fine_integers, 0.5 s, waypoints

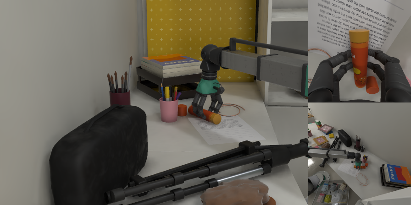R 567 -684 28, 6 -7 -100, 78 62 0, 33, tips 18 -24 146, 18 25 146, -18 25 146, -18 -24 146. Camera 540 1089 592, 13 -95 -28, -99 -12 -3
56699,-68363,2790,13294,27573,-537,3269,1848,-2373,14598,1842,2496,14615,-1842,2498,14629,-1842,-2356,14588

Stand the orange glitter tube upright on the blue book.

56702,-68373,6841,13302,27578,-530,1771,1846,300,13418,1842,-1308,12813,-1842,-1403,12732,-1842,1246,12790
